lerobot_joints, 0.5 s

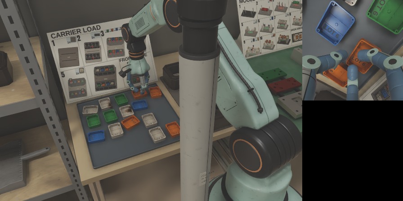R joints -11 42 79 0 60 11, 532 112 48, -15 0 -99, 99 -1 -15, 19, tips 0 -17 147, 15 9 147, -15 9 146. Torso joints 280. Base. Camera -282 371 744, 70 -26 -67, -37 -93 -2
{"j1.pos": -10.8, "j2.pos": 42.0, "j3.pos": 78.7, "j4.pos": 0.4, "j5.pos": 60.4, "j6.pos": 10.9, "grip.pos": 13, "thumb_x.pos": 0.0, "thumb_y.pos": -17.3, "thumb_z.pos": 146.9, "index_x.pos": 15.3, "index_y.pos": 8.7, "index_z.pos": 146.6, "middle_x.pos": -15.1, "middle_y.pos": 8.8, "middle_z.pos": 146.5, "t1.pos": 280.0, "forward.pos": 0.0, "left.pos": 0.0, "turn_left.pos": 0.0}

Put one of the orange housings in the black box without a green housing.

{"j1.pos": -10.7, "j2.pos": 44.2, "j3.pos": 79.1, "j4.pos": 0.4, "j5.pos": 57.7, "j6.pos": 10.8, "grip.pos": 15, "thumb_x.pos": 0.0, "thumb_y.pos": -18.0, "thumb_z.pos": 146.5, "index_x.pos": 15.5, "index_y.pos": 8.8, "index_z.pos": 146.8, "middle_x.pos": -16.1, "middle_y.pos": 8.8, "middle_z.pos": 146.5, "t1.pos": 280.0, "forward.pos": 0.0, "left.pos": 0.0, "turn_left.pos": 0.0}
